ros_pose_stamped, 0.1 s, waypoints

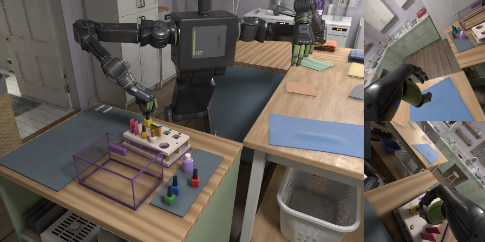R 313 -331 126, 0 2 -100, 34 94 2, 6, tips 15 35 124, 24 55 125, 6 56 126, -10 43 56, -22 41 51. L 400 249 325, 1 0 -100, -91 42 -1, 32, tips 15 -23 124, 24 -70 125, 7 -70 125, -10 -41 66, -21 -39 60. Base. Camera 1366 -479 698, -83 23 -50, 26 96 1
right_pose: {position: {x: 0.3134, y: -0.3306, z: 0.1257}, orientation: {x: -0.175, y: -0.985, z: -0.011, w: 0.004}}
right_gripper: {position: 0.0059}
right_thumb: {thumb_x: 0.0150, thumb_y: 0.0345, thumb_z: 0.1240}
right_index: {index_x: 0.0238, index_y: 0.0550, index_z: 0.1252}
right_middle: {middle_x: 0.0062, middle_y: 0.0557, middle_z: 0.1256}
right_ring: {ring_x: -0.0102, ring_y: 0.0433, ring_z: 0.0562}
right_little: {little_x: -0.0220, little_y: 0.0414, little_z: 0.0513}
left_pose: {position: {x: 0.4000, y: 0.2491, z: 0.3245}, orientation: {x: -0.537, y: 0.843, z: -0.002, w: 0.003}}
left_gripper: {position: 0.0321}
left_thumb: {thumb_x: 0.0153, thumb_y: -0.0232, thumb_z: 0.1239}
left_index: {index_x: 0.0241, index_y: -0.0704, index_z: 0.1252}
left_middle: {middle_x: 0.0066, middle_y: -0.0704, middle_z: 0.1252}
left_ring: {ring_x: -0.0104, ring_y: -0.0406, ring_z: 0.0663}
left_little: {little_x: -0.0215, little_y: -0.0387, little_z: 0.0600}
base: {forward: 0.0000, left: 0.0000, turn_left: 0.000}

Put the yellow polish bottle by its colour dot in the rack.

right_pose: {position: {x: 0.3133, y: -0.3312, z: 0.1221}, orientation: {x: -0.177, y: -0.984, z: -0.010, w: 0.004}}
right_gripper: {position: 0.0000}
right_thumb: {thumb_x: 0.0160, thumb_y: 0.0435, thumb_z: 0.1210}
right_index: {index_x: 0.0228, index_y: 0.0510, index_z: 0.1242}
right_middle: {middle_x: 0.0059, middle_y: 0.0506, middle_z: 0.1234}
right_ring: {ring_x: -0.0105, ring_y: 0.0427, ring_z: 0.0574}
right_little: {little_x: -0.0216, little_y: 0.0413, little_z: 0.0512}
left_pose: {position: {x: 0.3998, y: 0.2497, z: 0.3245}, orientation: {x: -0.540, y: 0.842, z: -0.003, w: -0.001}}
left_thumb: {thumb_x: 0.0154, thumb_y: -0.0232, thumb_z: 0.1238}
left_index: {index_x: 0.0241, index_y: -0.0689, index_z: 0.1251}
left_middle: {middle_x: 0.0065, middle_y: -0.0696, middle_z: 0.1252}
left_ring: {ring_x: -0.0104, ring_y: -0.0407, ring_z: 0.0659}
left_little: {little_x: -0.0213, little_y: -0.0387, little_z: 0.0600}
base: {forward: 0.0008, left: 0.0004, turn_left: 0.000}
